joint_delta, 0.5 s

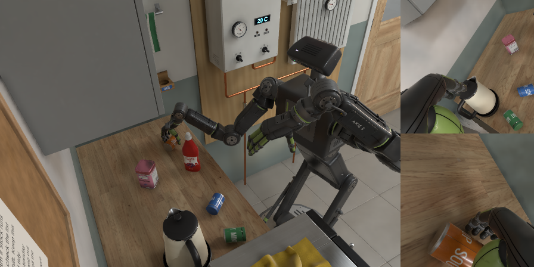R joints 34 15 30 93 -19 -102 21, 466 -516 941, -6 13 -99, 45 -88 -14, 74, tips 15 3 125, 21 91 126, 4 92 126, -13 92 122, -28 94 108. L joints 131 45 -83 77 114 -89 2, 470 202 1386, 4 -5 -100, -75 66 -7, 96, tips 15 12 123, 21 -106 124, 4 -106 125, -13 -107 122, -28 -104 102. Torso joints 465. Base. Camera 977 678 2002, -39 -68 -62, -82 56 -9

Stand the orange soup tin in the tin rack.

R500500500500500501500488t500507500i500495500m500491500r500491500l501489502 B500500500
